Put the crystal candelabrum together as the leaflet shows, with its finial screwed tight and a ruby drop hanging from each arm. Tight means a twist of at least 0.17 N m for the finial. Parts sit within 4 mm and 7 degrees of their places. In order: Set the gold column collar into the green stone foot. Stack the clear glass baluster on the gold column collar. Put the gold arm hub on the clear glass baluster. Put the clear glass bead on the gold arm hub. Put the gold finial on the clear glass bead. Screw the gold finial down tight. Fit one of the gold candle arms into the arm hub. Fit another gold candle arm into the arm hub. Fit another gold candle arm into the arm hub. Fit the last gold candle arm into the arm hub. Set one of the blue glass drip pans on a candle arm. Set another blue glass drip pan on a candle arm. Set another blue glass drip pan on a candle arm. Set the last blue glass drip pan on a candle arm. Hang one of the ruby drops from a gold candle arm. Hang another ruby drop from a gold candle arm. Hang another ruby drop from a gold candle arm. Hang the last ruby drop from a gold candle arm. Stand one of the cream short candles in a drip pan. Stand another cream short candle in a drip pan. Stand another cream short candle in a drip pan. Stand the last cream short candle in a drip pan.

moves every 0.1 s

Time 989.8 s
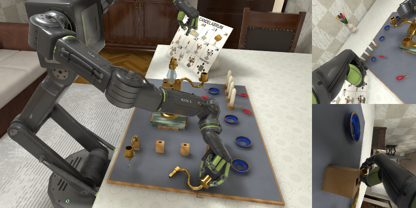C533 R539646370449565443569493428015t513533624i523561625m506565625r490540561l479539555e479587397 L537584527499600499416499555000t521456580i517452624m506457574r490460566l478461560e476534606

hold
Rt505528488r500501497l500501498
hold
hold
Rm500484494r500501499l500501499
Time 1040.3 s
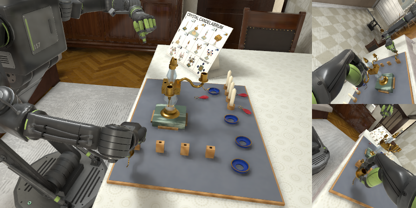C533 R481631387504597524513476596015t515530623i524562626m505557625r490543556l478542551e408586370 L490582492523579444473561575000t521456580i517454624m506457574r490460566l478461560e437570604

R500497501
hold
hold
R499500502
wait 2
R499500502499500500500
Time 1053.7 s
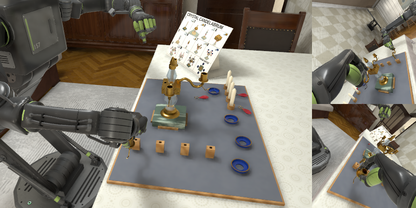C533 R482622386503598521513479597015t516532624i523563625m506562624r490543556l478542551e408582368 L490582493523579443473561574000t521456580i517454624m506457574r490460566l478461560e437571604

hold
R498497500 L499501500
R498494500 L500501499500501499500
R498489501e499490497 L501502497499502499500
R498486502500501500500 L502503497499503499500
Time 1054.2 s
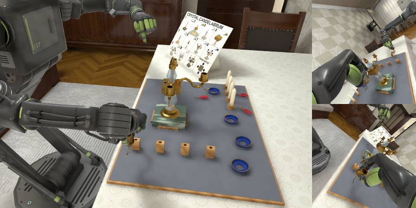C533 R481619386503598520513479597015t516532624i523563625m505561624r490543556l478542551e408581368 L491583492522579442475562575000t521456580i517454624m506457574r490460566l478461560e438571603

R497483504500503500500 L503503496499504499500
R496482507500504500500t502529487 L504503496499504498500
R495482510501506499500 L504503495499504498500
R495484514501509499500 L504503495499504498500
R494487517500511500500 L503503495499504498500
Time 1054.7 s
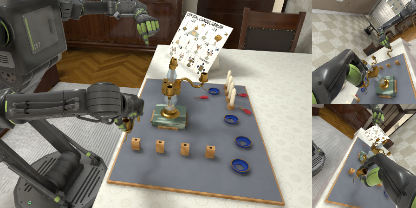C533 R480610391506598520525479595015t516532624i523563625m505561624r490543556l478542551e401579363 L493584489520577440482564575000t521456580i517454624m506457574r490460566l478461560e441575600

R493488519500512500500t501528487 L504503496499504498500
R493489519500512500500 L505502496499504499500
R493489519500513500500 L505503496499504499500
R494489520501513500500 L504503495499504498500
R494489520501513500500e487490493 L503504495499504498500
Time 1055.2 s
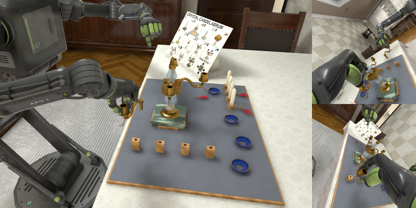C533 R477603402510598518546480586015t516532624i523563625m505562624r490543556l478542551e391578359 L496585486517575437490565575000t521456580i517454624m506457574r490460566l478461560e445579596

R494489520500513500500 L504503495499504498500
R493489521500513499500 L505503495499504498500
R494489521500513499500 L505503495499504498500
R495489521500513500500 L504504495499504498500
R495489521500512500500 L504504496499504498500
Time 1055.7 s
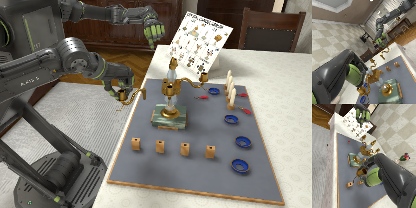C533 R475597413514598514566480573015t516533623i523563625m505562624r490543556l478542551e386573356 L499586483515574434498567574000t521456580i517454624m506457574r490460566l478461560e448584591

R495491522500512500500t501527489 L504503496499504499500
R496492521500513500500 L504503495499504499500e507501490
R497493521500513500500 L504503495499504498500
R498495521500513500500 L505503495499504498500
R499497522500513500500 L505504496499504498500
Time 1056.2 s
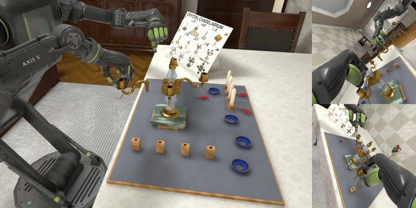C533 R474594424517598510581481555015t516533624i523563625m505562624r490543556l478542551e388570357 L502587480512572432506568573000t521456580i517454624m506457574r490460566l478461560e451587586

R500496522500513499500 L504503496499504498500
R500497522500513499500 L504504496499504498500
R499497521500513500500 L504503495499504499500
R499497521500513500500 L503502495499504499500
R500497522500513500500 L504502495499504498500
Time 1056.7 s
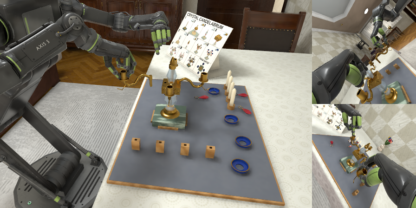C533 R474592435519598505592480534015t516533624i523563625m505562624r490543556l478542551e399569361 L504589477508570429513569571000t521456580i517454624m506457574r490460566l478461560e454590580

R500496522500513500500 L504503495499504498500
R500496522500513500500 L504503496499504498500
R500496522500513499500 L504503496499504498500
R501497522500513499500 L504503495499504498500
R501498521500513500500t500527489i498485495m500486493 L503503494499504498500
